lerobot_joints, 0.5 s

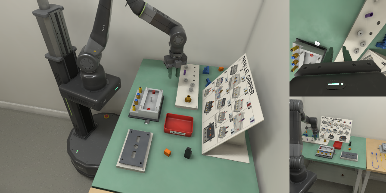R joints -24 31 89 0 59 72, 513 131 103, 0 0 -100, 74 68 0, 30. Torso joints 430. Base. Camera 773 -735 774, -33 65 -68, 89 45 -1
{"j1.pos": -24.2, "j2.pos": 31.4, "j3.pos": 89.3, "j4.pos": -0.3, "j5.pos": 59.3, "j6.pos": 71.7, "grip.pos": 28, "t1.pos": 430.0, "forward.pos": 0.0, "left.pos": 0.0, "turn_left.pos": 0.0}

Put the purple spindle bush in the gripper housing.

{"j1.pos": -36.2, "j2.pos": 40.3, "j3.pos": 76.4, "j4.pos": 0.0, "j5.pos": 63.2, "j6.pos": 68.5, "grip.pos": 28, "t1.pos": 430.0, "forward.pos": 0.0, "left.pos": 0.0, "turn_left.pos": 0.0}
